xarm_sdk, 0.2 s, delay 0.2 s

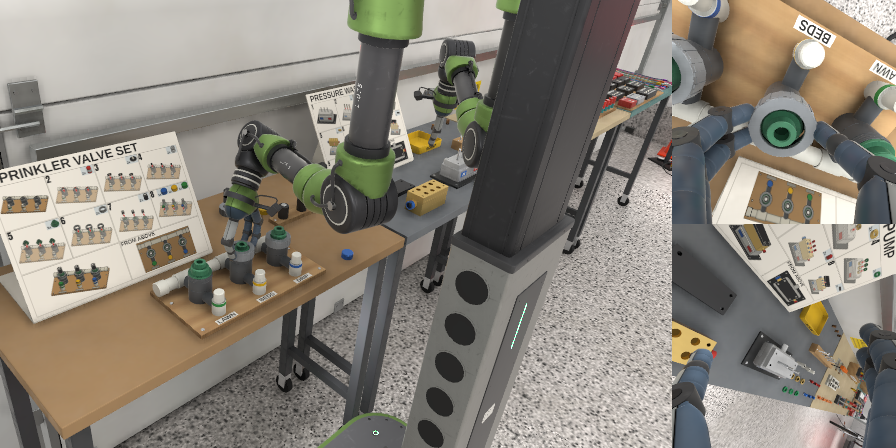R 388 -486 259, 53 -46 -71, 53 -47 71, 126, tips 0 -75 146, 12 74 147, -12 74 147. L 381 214 98, 0 0 -100, -34 94 0, 49, tips 0 33 145, 12 -34 147, -12 -33 146. Camera -433 893 792, 55 -67 -50, -73 -67 11
right.set_servo_cartesian([388.3, -485.9, 258.9, 135.2, -0.1, 49.0])
right.set_gripper_position(850)
right.move_thumb(0.0, -74.9, 145.6)
right.move_index(11.5, 73.7, 146.7)
right.move_middle(-11.5, 73.7, 146.7)
left.set_servo_cartesian([380.9, 213.8, 97.6, 179.8, 0.0, -159.9])
left.set_gripper_position(332)
left.move_thumb(0.0, 33.1, 144.9)
left.move_index(11.5, -33.8, 146.7)
left.move_middle(-11.5, -32.9, 146.4)

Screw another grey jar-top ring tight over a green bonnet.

right.set_servo_cartesian([388.4, -485.8, 258.9, 135.2, -0.2, 49.0])
right.move_index(11.5, 73.6, 146.8)
right.move_middle(-11.5, 73.6, 146.8)
left.set_servo_cartesian([381.3, 211.8, 95.8, 179.8, 0.0, -159.7])
left.set_gripper_position(232)
left.move_thumb(0.0, 20.1, 141.9)
left.move_index(11.5, -21.4, 144.3)
left.move_middle(-11.5, -21.9, 144.5)
